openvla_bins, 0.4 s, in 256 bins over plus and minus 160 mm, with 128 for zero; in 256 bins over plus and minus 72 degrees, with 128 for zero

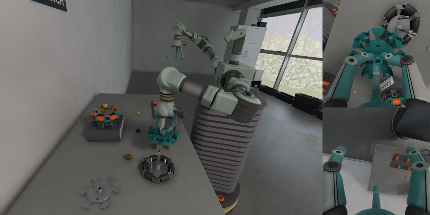R 129 -462 1417, -7 91 41, -20 39 -90, 142, tips 0 -82 147, 71 41 147, -71 41 147. L 12 104 697, -7 91 41, -26 38 -89, 17, tips 0 20 145, 12 -6 145, -13 -8 145. Base. Camera 513, 7 -91 -41

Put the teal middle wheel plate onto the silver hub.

128 128 128 128 128 128 255 128 128 128 128 128 128 128 128 128 117 153 75 129 116 123 4 128 128 128 128 128 128 128 128 128 128 128 128
